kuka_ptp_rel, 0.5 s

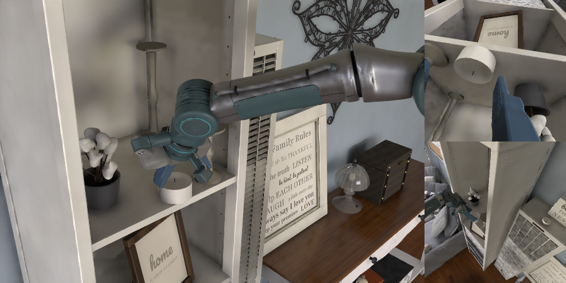R joints 12 22 87 -31 49 59, 658 -229 1473, 32 -46 -83, 82 57 0, 90. Torso joints 480. Camera 536 571 1960, 2 -90 -44, -100 -4 3

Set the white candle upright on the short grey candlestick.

PTP_REL {A1 1.64, A2 3.60, A3 0.14, A4 -1.22, A5 -4.01, A6 0.90}
GRIP(90.0)
